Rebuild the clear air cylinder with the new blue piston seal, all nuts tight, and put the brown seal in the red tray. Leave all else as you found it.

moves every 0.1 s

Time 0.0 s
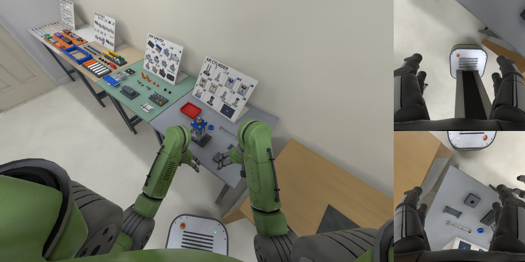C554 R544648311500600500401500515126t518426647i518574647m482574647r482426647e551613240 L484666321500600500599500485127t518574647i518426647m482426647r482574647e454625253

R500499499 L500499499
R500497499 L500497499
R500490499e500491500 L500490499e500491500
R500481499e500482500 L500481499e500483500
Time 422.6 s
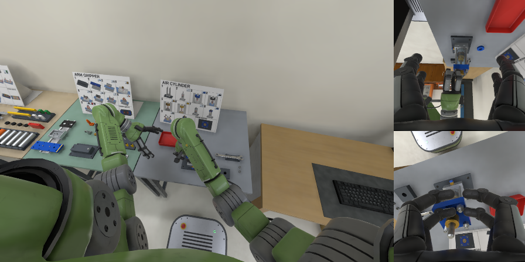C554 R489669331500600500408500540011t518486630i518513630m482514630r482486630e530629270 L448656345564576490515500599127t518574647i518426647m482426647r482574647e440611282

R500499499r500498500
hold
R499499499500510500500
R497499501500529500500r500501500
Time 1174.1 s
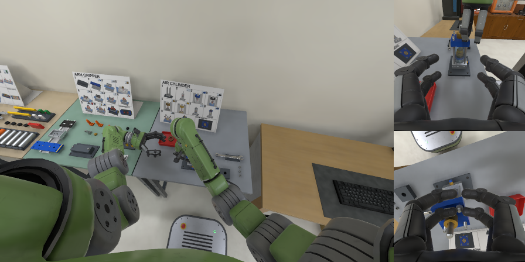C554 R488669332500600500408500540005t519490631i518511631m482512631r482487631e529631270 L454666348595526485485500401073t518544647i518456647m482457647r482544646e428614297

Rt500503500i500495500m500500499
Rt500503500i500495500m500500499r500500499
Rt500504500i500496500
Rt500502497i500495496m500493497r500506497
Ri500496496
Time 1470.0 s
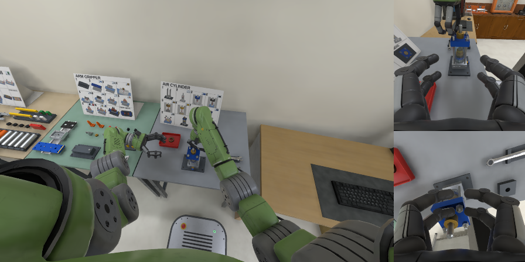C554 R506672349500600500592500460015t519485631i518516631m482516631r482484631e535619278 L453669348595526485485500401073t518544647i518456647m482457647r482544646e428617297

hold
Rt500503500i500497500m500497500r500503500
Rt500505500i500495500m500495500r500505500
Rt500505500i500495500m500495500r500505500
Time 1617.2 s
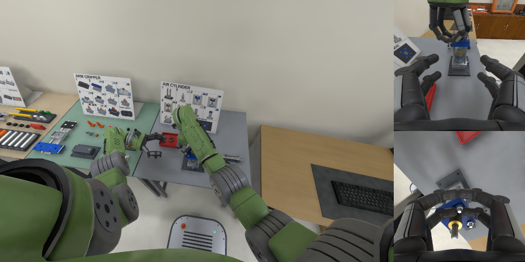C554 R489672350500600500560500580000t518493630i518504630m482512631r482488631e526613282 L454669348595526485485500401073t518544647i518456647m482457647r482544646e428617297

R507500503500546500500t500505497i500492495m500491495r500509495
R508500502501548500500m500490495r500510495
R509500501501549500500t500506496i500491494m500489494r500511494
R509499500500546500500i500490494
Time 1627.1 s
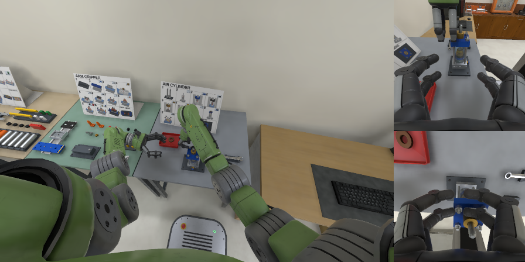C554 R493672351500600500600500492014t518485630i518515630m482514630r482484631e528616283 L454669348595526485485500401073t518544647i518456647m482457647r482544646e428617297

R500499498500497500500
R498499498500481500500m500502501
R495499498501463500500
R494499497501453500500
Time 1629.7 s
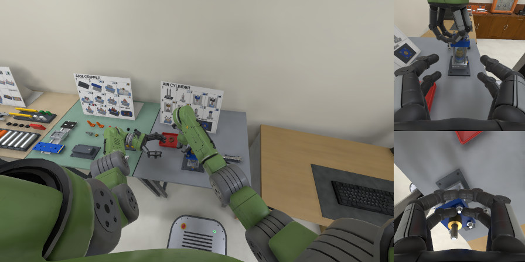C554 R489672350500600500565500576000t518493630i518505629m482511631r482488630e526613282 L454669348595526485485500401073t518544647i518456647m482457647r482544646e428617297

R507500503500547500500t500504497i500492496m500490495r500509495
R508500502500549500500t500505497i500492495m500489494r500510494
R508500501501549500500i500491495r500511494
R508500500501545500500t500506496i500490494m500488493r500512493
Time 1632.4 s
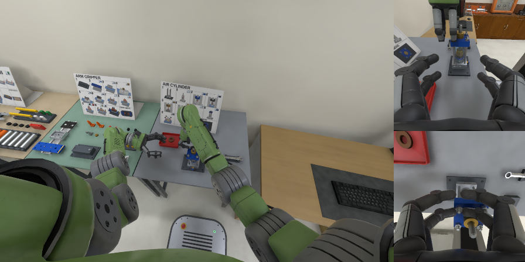C554 R493672351500600500600500492009t518486630i518512630m482513630r482486630e528616283 L454669348595526485485500401073t518544647i518456647m482457647r482544646e428617297

Rm500504501r500497501
Rt500499500
R501499498500498500500
R499499498500484500500
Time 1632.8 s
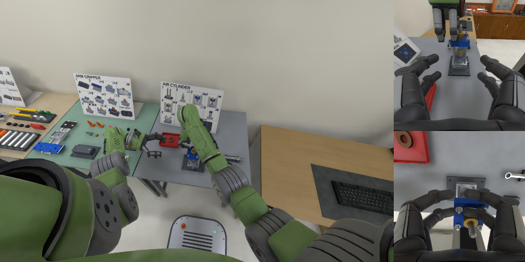C554 R493672351500600500600500495014t518485631i518515631m482515630r482484631e528616283 L454669348595526485485500401073t518544647i518456647m482457647r482544646e428617297

R496499498500466500500
R494499498500455500500
R494499497500452501500
R495499495500451501500
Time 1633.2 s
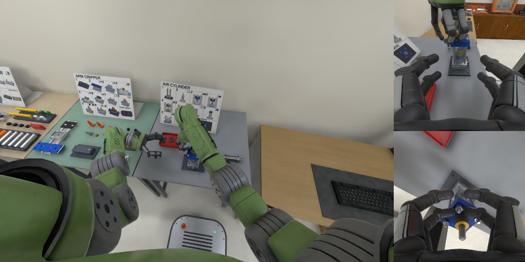C554 R490672351500600500584500555014t518485631i518515631m482516631r482484631e527614283 L454669348595526485485500401073t518544647i518456647m482457647r482544646e428617297

R496499494500452500500
R497499495500467500500
R499499497500486500500
hold
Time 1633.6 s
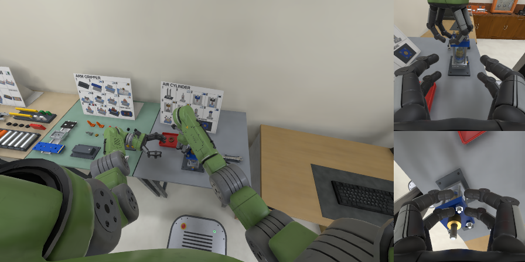C554 R489672350500600500557500582014t518485631i518515631m482516631r482484631e526613282 L454669348595526485485500401073t518544647i518456647m482457647r482544646e428617297

hold
Rt500505500i500496500m500495500r500505500
Rt500506500i500495500
Ri500495500m500495500r500505500
Rt500504500i500495500m500495500r500501500
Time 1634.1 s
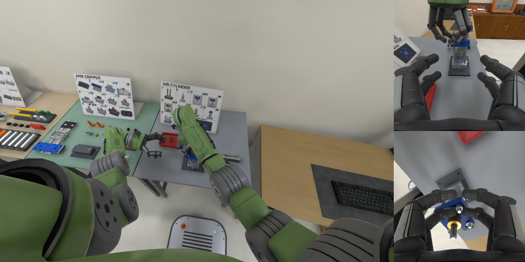C554 R489672350500600500557500582005t518490631i518511631m482512631r482487631e526613282 L454669348595526485485500401073t518544647i518456647m482457647r482544646e428617297

Rt500503500i500495500m500499500
Rt500503500i500495500
Rt500504500i500496500m500500499
Rt500502498i500495497m500493497r500507497
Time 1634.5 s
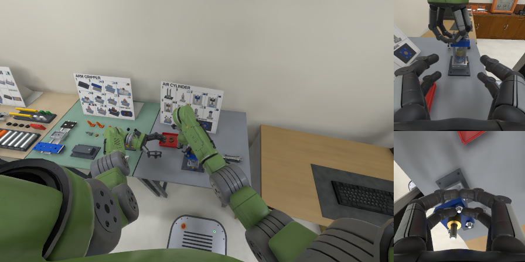C554 R489672350500600500557500582000t518493630i518506630m482511631r482488631e526613282 L454669348595526485485500401073t518544647i518456647m482457647r482544646e428617297

Rm500493497
Rt500502498i500494497m500492497r500508497
Rt500503498i500494497m500491496r500509496
Rt500504498i500494497
R502500499501507501500i500493496m500489495r500510495
R503500501501525501500t500505497i500493495m500489494r500511494
R505500503500541500500i500492495m500488494r500512494
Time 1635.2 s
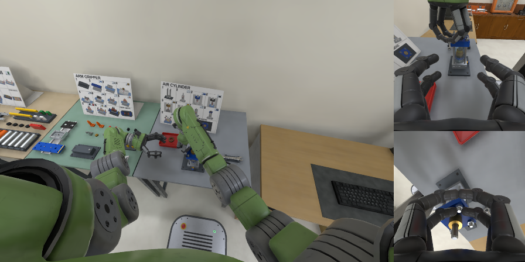C554 R489672350500600500563500578000t518493630i518505630m482511631r482488631e527613282 L454669348595526485485500401073t518544647i518456647m482457647r482544646e428617297

R507500503500548500500t500506496i500491494m500487493r500513493
R508500502500549500500m500486492
R509500501500549500500t500507496i500490494r500514492
R508500500500541500500t500507496i500489493m500485491r500515491
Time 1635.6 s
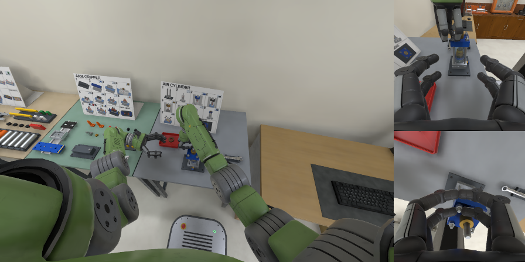C554 R491672351500600500598500521000t518494630i518505630m482511631r482487631e528615283 L454669348595526485485500401073t518544647i518456647m482457647r482544646e428617297

R505500499501523500500t500507495m500484490r500516490
R503500499501508500500t500508495i500488492m500483490r500517490
Ri500487491m500483489r500518489
Rt500509494i500486491m500482489
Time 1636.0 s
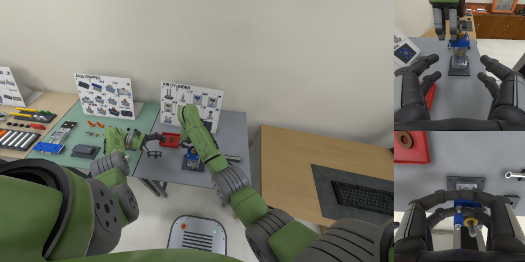C554 R493672351500600500600500492000t518494629i518505629m482511631r482487631e528616283 L454669348595526485485500401073t518544647i518456647m482457647r482544646e428617297

Rt500508494i500487491m500483489
Rt500502497i500495495m500490493r500511493
Rt500494500i500505500m500500498r500502498
Rt500491501i500511501m500505499r500497499
Ri500510502
Rm500505501r500497500
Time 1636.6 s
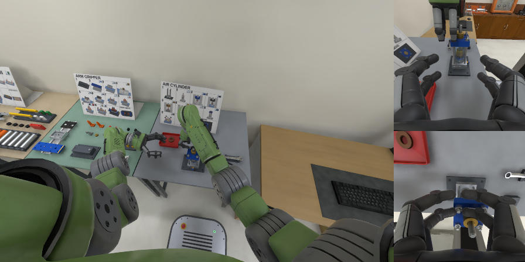C554 R493672351500600500600500492010t518486630i518513630m482513630r482486630e528617282 L454669348595526485485500401073t518544647i518456647m482457647r482544646e428617297

hold
hold
R500499499500493500500m500503501
R497499498500475500500
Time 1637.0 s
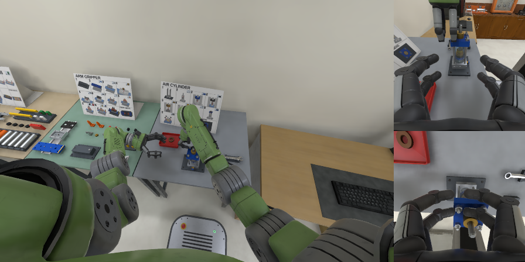C554 R493672351500600500600500495014t518485630i518515630m482514630r482484631e528616283 L454669348595526485485500401073t518544647i518456647m482457647r482544646e428617297

R494499498500459500500r500501500
R493499496500452500500
R494498496500451500500m500499500
R495499494500451500500
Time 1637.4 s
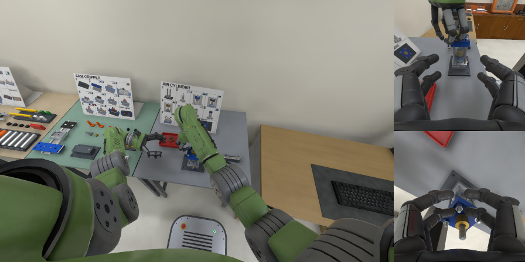C554 R490672351500600500583500555014t518485630i518515630m482516631r482485631e527614282 L454669348595526485485500401073t518544647i518456647m482457647r482544646e428617297

R496499494500459501500
R498499496500477501500
R500499498500492500500
R501499499500499500500
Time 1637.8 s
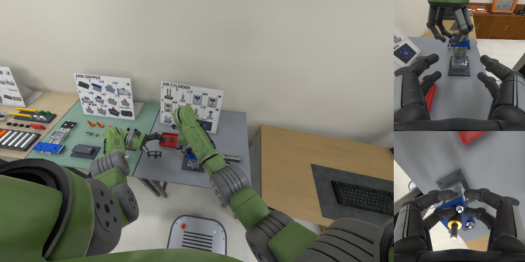C554 R489672350500600500556500583014t518485630i518515630m482515631r482485631e526613282 L454669348595526485485500401073t518544647i518456647m482457647r482544646e428617297

hold
R501499499
Rt500501500i500499500m500498500r500502500
Rt500505500i500495500m500495500r500505500
Rm500495500
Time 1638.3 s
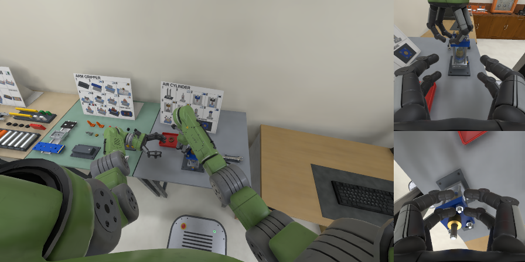C554 R489672349500600500557500582013t518485630i518515630m482515631r482486631e526613282 L454669348595526485485500401073t518544647i518456647m482457647r482544646e428617297

Ri500495500m500495500r500505500
Rt501503500i500495500m500497500r500501500
Rt501503500i500495500m500499499r500500499
Rt500503500i500495500
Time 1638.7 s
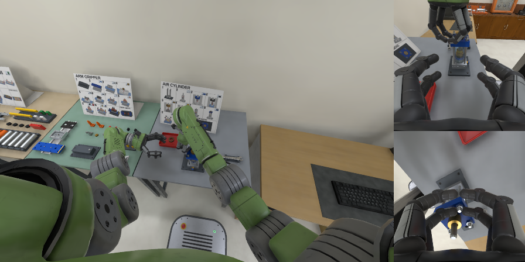C554 R489672350500600500557500582001t519491630i518508631m482512632r482488631e526613282 L454669348595526485485500401073t518544647i518456647m482457647r482544646e428617297

Rt500504500i500496500m500500499
Rt500504500
Rt500503497i500494495m500493496r500507496
Rt500509492i500483487m500482489r500517489
Rt500515486i500474477m500473479r500527480
R501499499500501500500t500518485i500472475m500469474r500530475
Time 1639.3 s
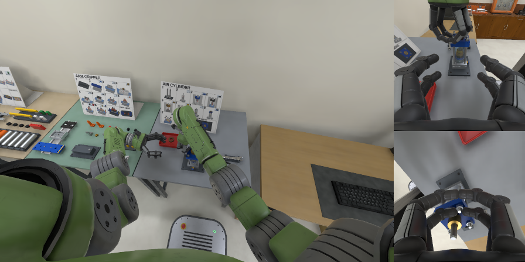C554 R489672349500600500557500582000t519494629i518504629m482512631r482488630e526613282 L454669348595526485485500401073t518544647i518456647m482457647r482544646e428617297

R503499501500516500500
R505500503500535500500
R507500503500546500500
R508499503501548500500
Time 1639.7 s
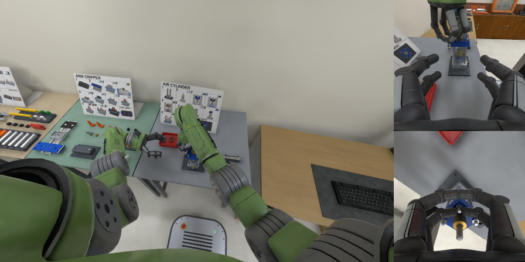C554 R490672351500600500584500554000t519494629i518504629m482512631r482488630e527614283 L454669348595526485485500401073t518544647i518456647m482457647r482544646e428617297

R508500502500549500500
R509500501500548500500
R507500500500534500500
hold
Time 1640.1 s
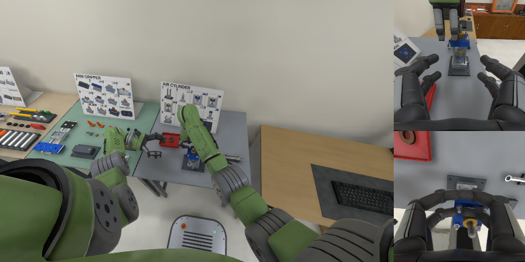C554 R492672352499600500600501499000t519494629i518504629m482512631r482487631e528616283 L454669348595526485485500401073t518544647i518456647m482457647r482544646e428617297

Rr500531474
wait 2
Rt500513489i500479482m500474479r500527479
Rt500502497i500494494m500487491r500514491
Rt500492502i500508501m500501499r500500499
Rt500491502i500512502m500504500r500497500
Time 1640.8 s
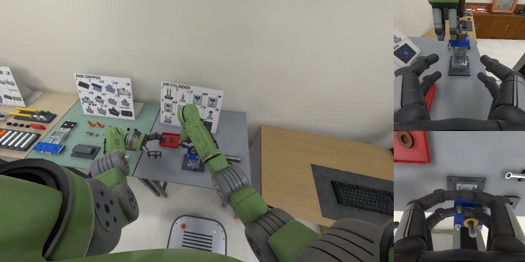C554 R493672352500600500600500492000t519493628i518504628m482512631r482487631e528616283 L454669348595526485485500401073t518544647i518456647m482457647r482544646e428617297

Rm500505500r500497500
Rr500497500
Rr500499500
R500499498500499500500
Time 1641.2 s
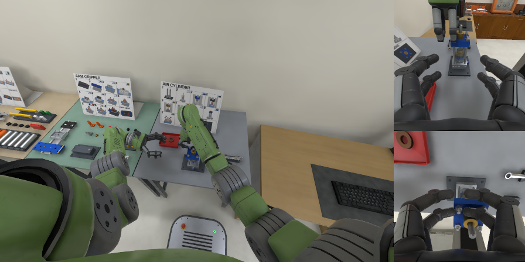C554 R493672352500600500600500492014t519485630i518515631m482514630r482484631e528616283 L454669348595526485485500401073t518544647i518456647m482457647r482544646e428617297

R498499498500485500500
R496499498500466500500
R494499497501454500500
R494499496501451500500
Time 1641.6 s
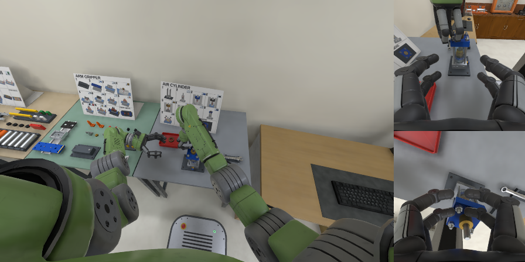C554 R491672351500600500595500532015t519485630i518516631m482516631r482484631e527615283 L454669348595526485485500401073t518544647i518456647m482457647r482544646e428617297

R495499495500452500500m500499500
R496499494500453500500
R497499495500467500500
R499499496500485501500
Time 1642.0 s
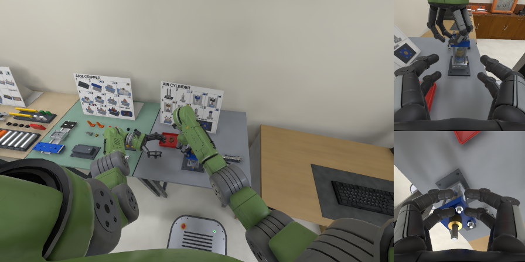C554 R489672350500600500559500581015t519485630i518516631m482515631r482484631e526613282 L454669348595526485485500401073t518544647i518456647m482457647r482544646e428617297

hold
hold
R501496499500502500500t500499500i500501500m500501500r500499500
R501491499500503500500
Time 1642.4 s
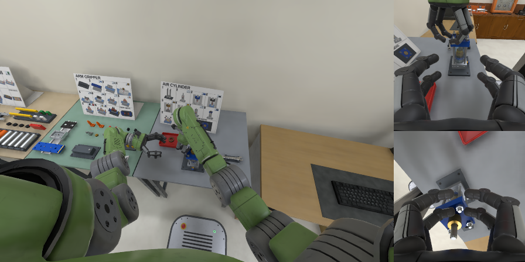C554 R489672349500600500557500582015t519485630i518516631m482515630r482484631e526613282 L454669348595526485485500401073t518544647i518456647m482457647r482544646e428617297

R501485500500506500500
R502482500500509499500
R503482500500513499500
R504486498500515500500
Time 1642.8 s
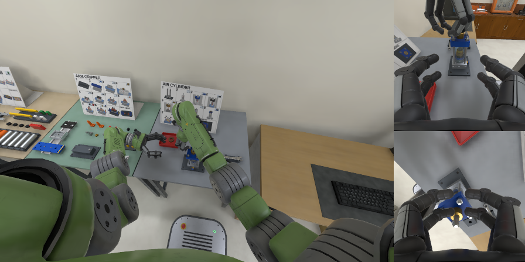C554 R489665350500600500567500575017t519484631i518517631m482516631r482483631e526611282 L454669348595526485485500401073t518544647i518456647m482457647r482544646e428617297

R505488499500518500500
R506491498500519500500
R505491498500519500500
R505492498500519500500
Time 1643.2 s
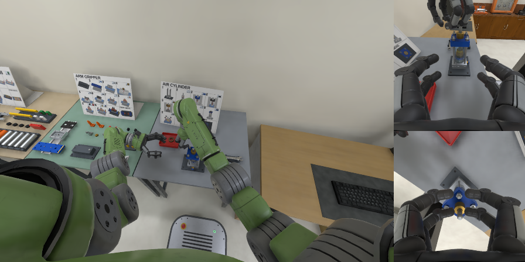C554 R491662349500600500584500555017t519484631i518517631m482516631r482483631e527610282 L454669348595526485485500401073t518544647i518456647m482457647r482544646e428617297

R505491498500520500500
R505493497500520500500
R506495496500519500500
R506497495500519500500
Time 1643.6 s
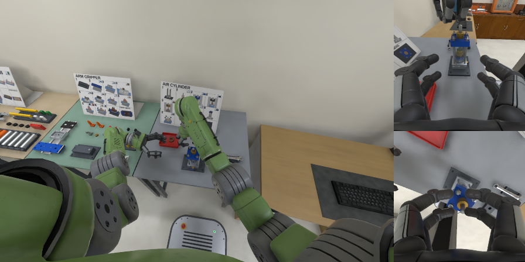C554 R493659349500600500596500529017t519484631i518517631m482516631r482483631e528611281 L454669348595526485485500401073t518544647i518456647m482457647r482544646e428617297

R506498494500519500500
R506499494500519500500
R506499493500519500500
R506500493500520500500
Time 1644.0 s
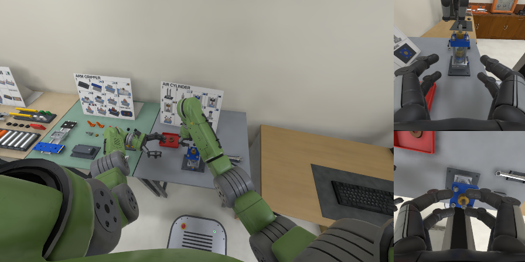C554 R495658347500600500600500502017t519484631i518517631m482516631r482483631e529613279 L454669348595526485485500401073t518544647i518456647m482457647r482544646e428617297

R506499494500520500500
R506500494499519500500
R506500494500519500500
R506499493500519500500
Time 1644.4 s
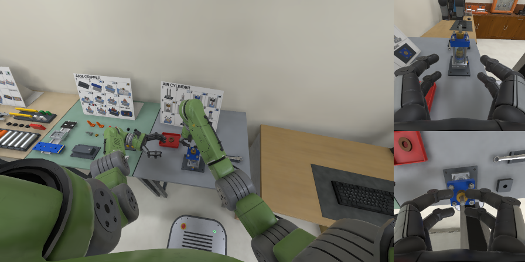C554 R497659345500600500596500473017t519484631i518517631m482516631r482483631e531615278 L454669348595526485485500401073t518544647i518456647m482457647r482544646e428617297

R506499493500519500500
R506499494500520500500
R506500494500520499500
R506500494499519500500
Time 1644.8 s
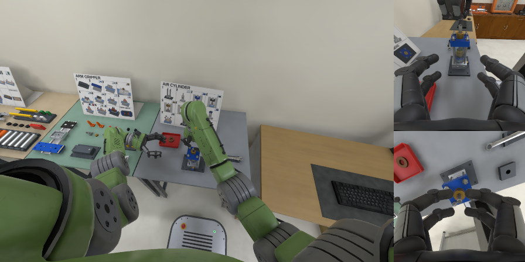C554 R499658343500600500585500447017t519484631i518517631m482516631r482483631e532617276 L453669348595526485485500401073t518544647i518456647m482457647r482544646e428617297

R506499494500519500500
R506499494500519500500
R506499493500519500500
R506500493500520500500
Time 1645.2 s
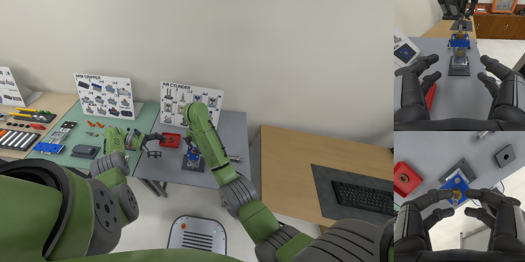C554 R501658340500600500567500426017t519484631i518517631m482516631r482483631e533619274 L453669348595526485485500401073t518544647i518456647m482457647r482544646e428617297

R506499494500520500500e503498496
R507500494499519500500
R507499494500519500500
R506501493500519500500
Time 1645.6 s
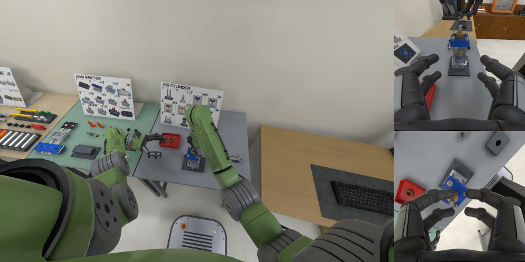C554 R503659339500600500547500412017t519484631i518517631m482516631r482483631e535620272 L454670348595526485485499401073t518544647i518456647m482457647r482544646e428618297

R505500494500519500500
R505501494500519500500
R504502494500520500500
R503504493500520500500
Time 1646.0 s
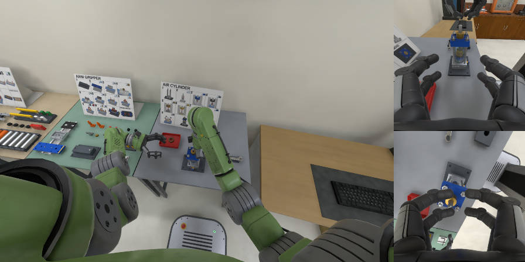C554 R505660336500600500517500401017t519484631i518517631m482516631r482483631e536622270 L453670348595526485485500401073t518544647i518456647m482457647r482544646e428618297

R502506493499519500500
R502506493499519500500
R502506494500519500500
R502506494500519500500
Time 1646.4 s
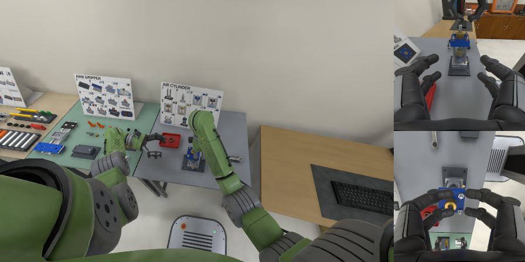C554 R505662334500600500492500400017t519484631i518517631m482516631r482483631e537625268 L453670348595526485485500401073t518544647i518456647m482457647r482544646e428618297

R502507494500519500500
R502508494500518500500
R501511494500514500500
R501513496500510500500
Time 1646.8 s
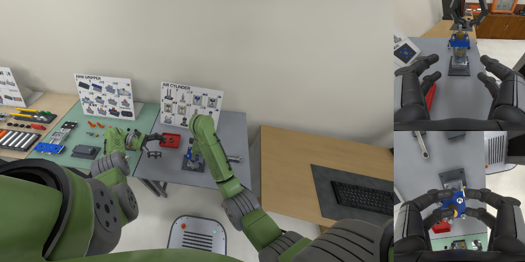C554 R506666332500600500467500406017t519484631i518517631m482516631r482483631e537629266 L453670348595526485485500401073t518544647i518456647m482457647r482544646e428618297

R501512497500506500500
R501509499500503500500
R501505499
hold
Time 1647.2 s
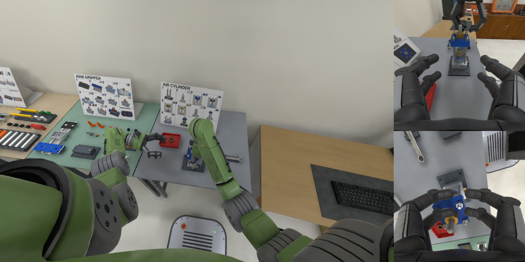C554 R506671332500600499459500409017t519484631i518517631m482516631r482483631e538631266 L453670348595526485485500401073t518544647i518456647m482457647r482544646e428618297

hold
R501501498t500501500i500499500m500499500r500501500
R502504498
R502505499
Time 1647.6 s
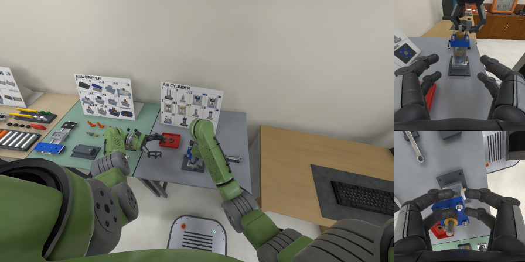C554 R506672332500600500459500409015t519485631i518516631m482515631r482484631e538632265 L453670348595526485485500401073t518544647i518456647m482457647r482544646e428618297

R501504499
hold
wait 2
Rt500504500i500495500m500495500r500505500
hold
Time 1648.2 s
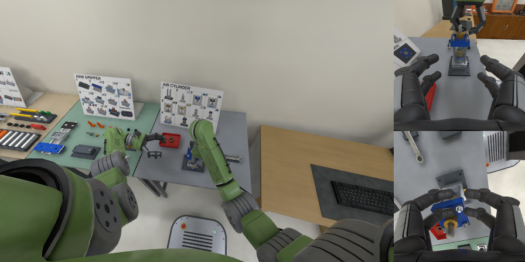C554 R506673332500600500459500409013t519486631i518515631m482515631r482485631e538632265 L453670348595526485485500401073t518544647i518456647m482457647r482544646e428618297

Rt500504500i500495500m500495500r500505500
R501500499t500504500i500495500m500495500r500505500
Ri500495500m500499500r500500499
Rt500504500i500495500m500500499r500500499
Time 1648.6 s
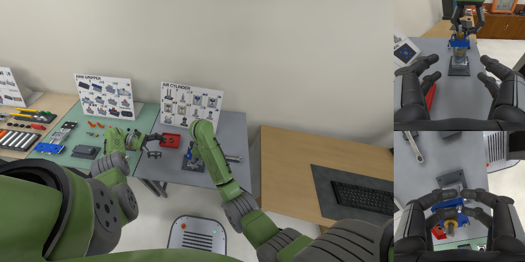C554 R506673332500600500460500409003t519490631i518509631m482511632r482488632e538632265 L453670348595526485485500401073t518544647i518456647m482457647r482544646e428618297

Rt500504500i500495500
Rt500504500i500497500
Rt500501498i500496497m500495498r500505498
Rt499507493i500486489m500485491r500515491
Rt499514487i500477480m500475482r500524482
Rt500518484i500472474m500469474r500531474
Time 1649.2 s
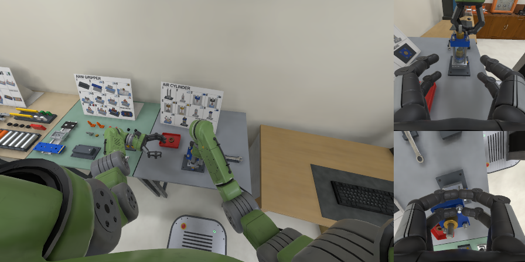C554 R506673332500600500460500409000t518494629i518505629m482511631r482488631e538633265 L453670348595526485485500401073t518544647i518456647m482457647r482544646e428618297

R500499497500511500500
R499499495500529500500t501517486i500473476
R497499494500543500500i500474477r500531474
R496499494500548500500
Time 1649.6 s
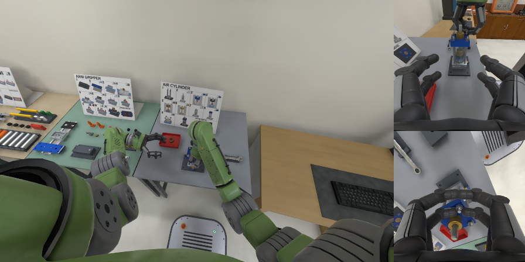C554 R505673330500600499431500428000t519494628i518504629m482511631r482488631e538634264 L453670348595526485485500401073t518544647i518456647m482457647r482544646e428618297

R495499494500549500500t499517486
R494499495500549500500
R495499497500538500500
R498499498500519500500
